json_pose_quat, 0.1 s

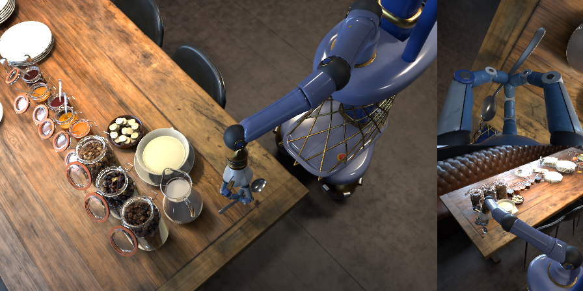R 733 140 848, 22 29 -93, 1 -96 -29, 1, tips 0 -12 133, 5 4 129, -6 3 129. Camera 1063 543 2139, -27 -40 -87, -77 64 -6
{"arm": {"position": [0.733, 0.140, 0.848], "rotation": [0.147, -0.983, 0.012, -0.112], "gripper": 0.001, "thumb": [0.000, -0.012, 0.133], "index": [0.005, 0.004, 0.129], "middle": [-0.006, 0.003, 0.129]}}

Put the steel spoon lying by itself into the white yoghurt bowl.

{"arm": {"position": [0.717, 0.108, 0.872], "rotation": [0.130, -0.981, 0.021, -0.143], "gripper": 0.000, "thumb": [0.000, 0.002, 0.120], "index": [-0.009, -0.004, 0.116], "middle": [0.008, -0.005, 0.116]}}
